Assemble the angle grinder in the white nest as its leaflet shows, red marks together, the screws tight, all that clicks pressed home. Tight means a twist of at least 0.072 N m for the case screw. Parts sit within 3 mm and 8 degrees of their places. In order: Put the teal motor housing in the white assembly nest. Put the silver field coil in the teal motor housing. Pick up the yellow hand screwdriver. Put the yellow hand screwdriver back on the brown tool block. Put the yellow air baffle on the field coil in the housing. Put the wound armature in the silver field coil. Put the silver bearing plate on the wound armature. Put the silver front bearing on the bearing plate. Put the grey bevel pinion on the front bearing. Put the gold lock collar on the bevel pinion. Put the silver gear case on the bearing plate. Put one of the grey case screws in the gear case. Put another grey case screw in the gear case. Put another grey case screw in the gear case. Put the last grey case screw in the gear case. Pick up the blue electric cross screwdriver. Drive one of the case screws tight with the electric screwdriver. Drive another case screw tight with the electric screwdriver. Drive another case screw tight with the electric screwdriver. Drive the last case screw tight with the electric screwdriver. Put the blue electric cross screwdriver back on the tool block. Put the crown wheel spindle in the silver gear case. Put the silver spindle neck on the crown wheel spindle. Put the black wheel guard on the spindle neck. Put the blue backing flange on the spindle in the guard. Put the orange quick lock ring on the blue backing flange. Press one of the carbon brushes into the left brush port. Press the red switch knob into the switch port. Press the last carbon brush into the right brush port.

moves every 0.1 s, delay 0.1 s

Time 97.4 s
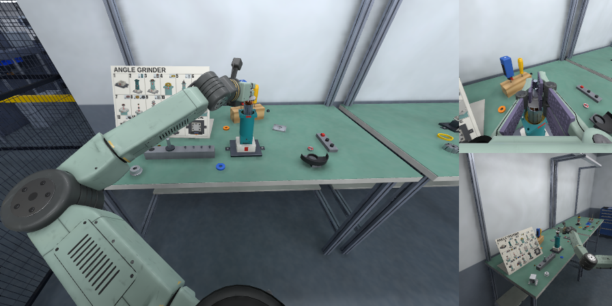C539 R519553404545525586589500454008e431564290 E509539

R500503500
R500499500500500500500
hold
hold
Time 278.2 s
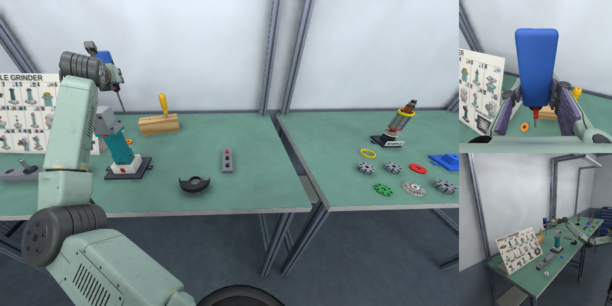C539 R393547415461530587591500540041e428581289 E509539

R509531551505490500500
R509532546505492502500e526506532
R507530538504493505500e521498523
R505525526503495505500e513496513
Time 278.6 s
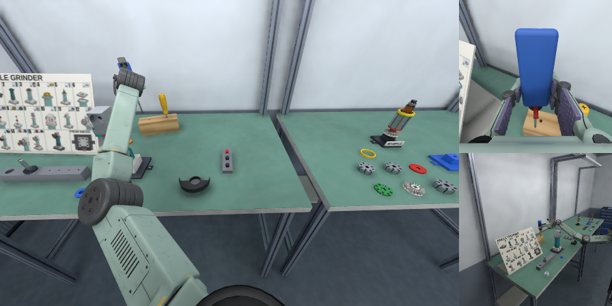C539 R395560436450525583585496553041e439583305 E509539

R503520514502498504500e505498505
R501512506
hold
R501498500500500500500
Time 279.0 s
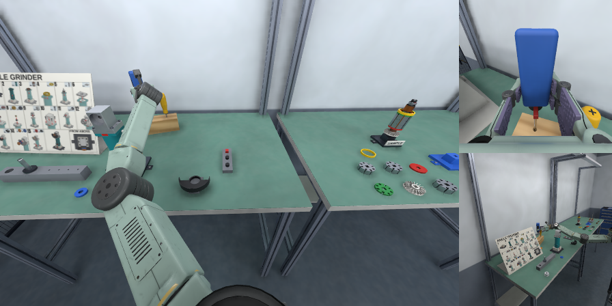C539 R396568444445520581582500557041e443581309 E509539

hold
hold
R500500499
R500501498e496497497
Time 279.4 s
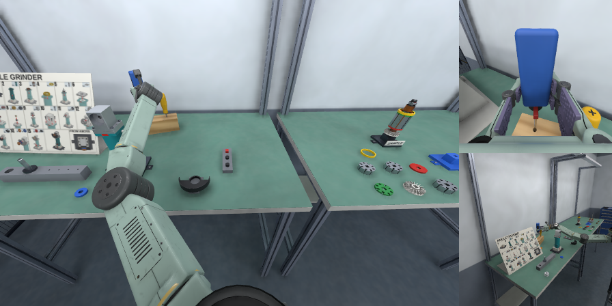C539 R397568444444520581582500557041e443581309 E509539

R500508498e495499495
R501515499e495504496
R500521500e496509497
R500522500
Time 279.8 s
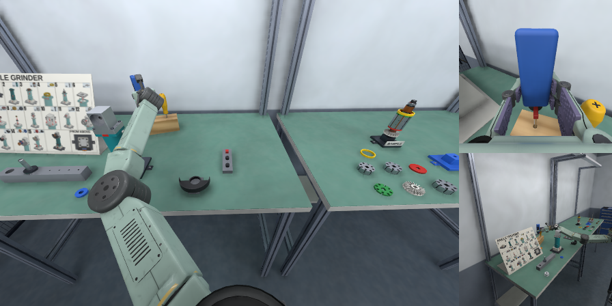C539 R397574444444520581582500557041e441583307 E509539

R500524500
R500522500
R501519500
R501515500
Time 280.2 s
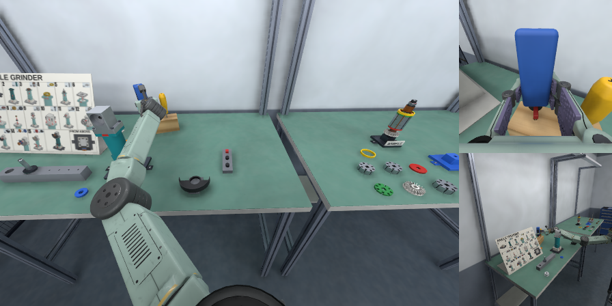C539 R396583444444520581582500557041e441587306 E509539

R500508499
hold
hold
hold
hold
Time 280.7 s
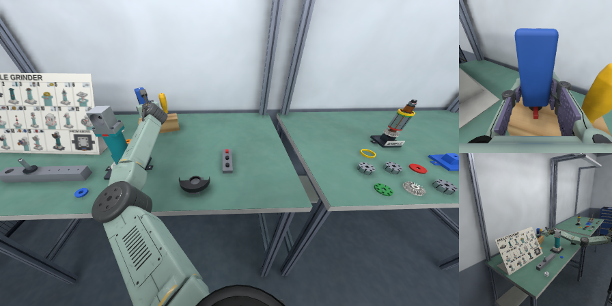C539 R397587444444520581582500557041e441590306 E509539

hold
hold
hold
R501499500500500500515
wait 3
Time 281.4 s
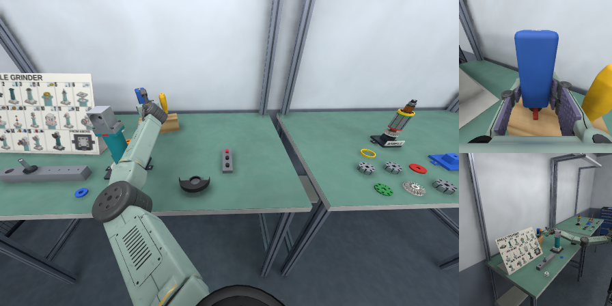C539 R397586444444520581582500557049e441590306 E509539

R499501500
hold
R503499495
R509497487
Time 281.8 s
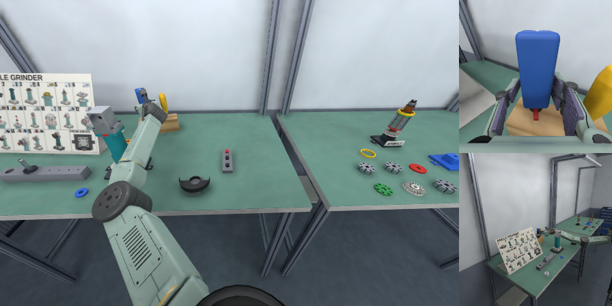C539 R397586444444520581582500557057e441590306 E509539

R513495479e483503480
R515494477e483500478
R516494480497500500500e487494484
R519494486492500501500e493485492
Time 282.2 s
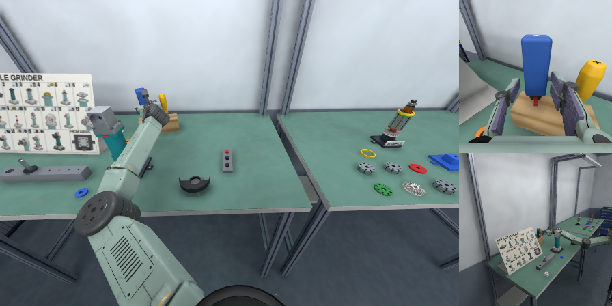C539 R402584436444520581582500557057e434591298 E509539

R522492490488501501500e498479499
R524491491485502500500
R527490491484503500500
R530488490483503499500
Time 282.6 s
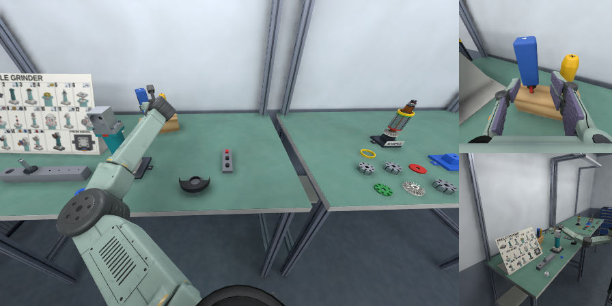C539 R411581431445532578583509555057e433584296 E509539

R535486488480504498500
R542483485477506496500
R543482485477507495500
R538483487479506494500
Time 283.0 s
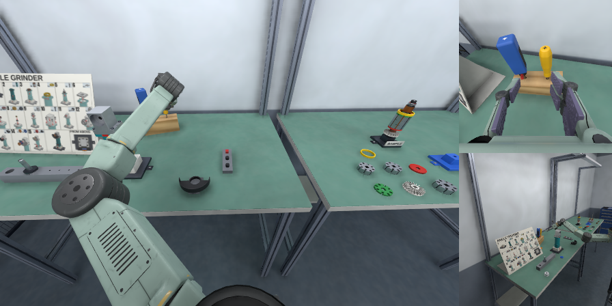C539 R427575426452555568587521544057e437571300 E509539

R528487491484505495500
R514494496
hold
hold
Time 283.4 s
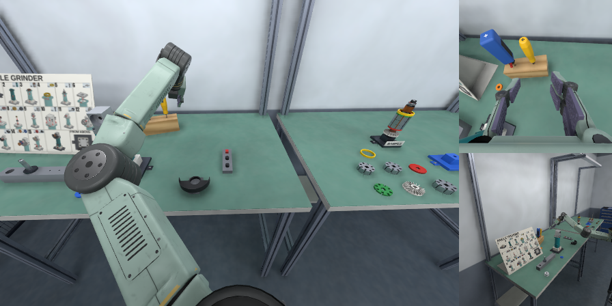C539 R439570422460571558591524533057e443562306 E509539

hold
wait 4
B500501500
R500501500 B499503500
B498506500
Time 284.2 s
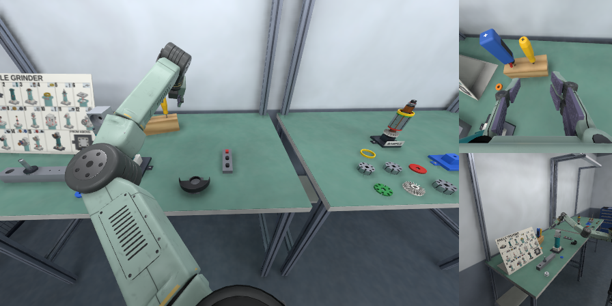C539 R438570422460571558591524533057e443562306 E509539

R499500500 B497508500
B496511500
B494514500
B493517500
